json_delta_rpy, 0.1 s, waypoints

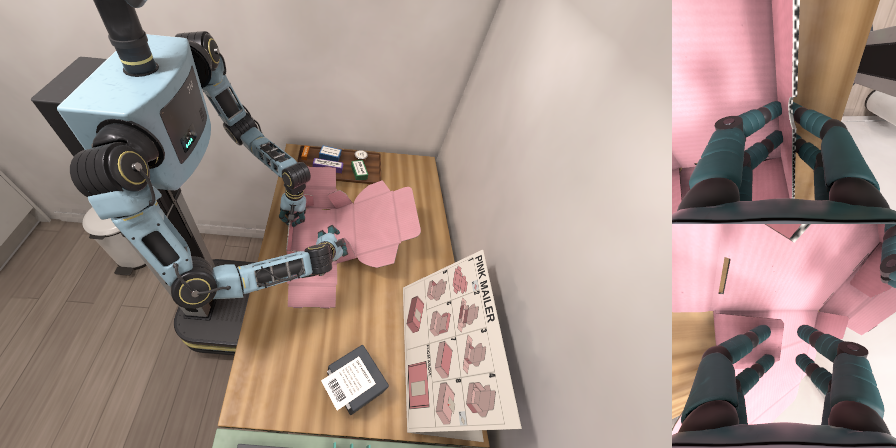R 496 -36 73, 19 74 -65, -55 63 55, 27, tips 19 -21 131, 19 22 131, -19 21 131, -19 -19 130. L 334 64 37, -11 0 -99, -99 -4 11, 0, tips 19 5 130, 19 -8 130, -19 -7 130, -19 6 131. Base. Camera 481 -644 950, 1 61 -79, 100 6 6

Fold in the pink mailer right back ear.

{"right": {"position": {"x": -18.0, "y": -31.2, "z": 20.0}, "rotation": {"roll": -0.1, "pitch": -0.1, "yaw": 0.0}, "thumb": {"thumb_x": 0.1, "thumb_y": -0.1, "thumb_z": 0.0}, "index": {"index_x": 0.0, "index_y": 0.0, "index_z": 0.3}, "middle": {"middle_x": 0.0, "middle_y": -0.2, "middle_z": 0.1}, "ring": {"ring_x": 0.0, "ring_y": -0.2, "ring_z": 0.3}}, "left": {"position": {"x": -0.3, "y": -0.7, "z": 0.1}, "rotation": {"roll": -0.2, "pitch": -0.1, "yaw": -0.5}, "thumb": {"thumb_x": -0.1, "thumb_y": -20.4, "thumb_z": -12.2}, "index": {"index_x": 0.0, "index_y": 28.9, "index_z": -18.1}, "middle": {"middle_x": 0.0, "middle_y": 26.5, "middle_z": -16.9}, "ring": {"ring_x": 0.0, "ring_y": -29.4, "ring_z": -20.5}}, "base": {"forward": 0.7, "left": 0.9, "turn_left": 0.0}}
